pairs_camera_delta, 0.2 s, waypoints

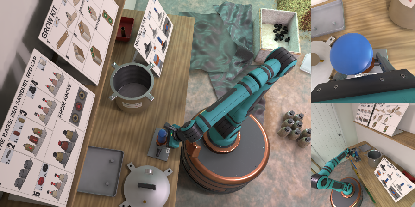R 29 189 1550, -63 27 73, 14 -89 44, 74. Base. Camera 1546, 2 -45 -89

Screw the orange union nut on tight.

position x=+0 y=-1 z=-1 rotation rx=+0.2 ry=-8.7 rz=-16.5 | base forward=+0 left=+0 turn_left=+0.0
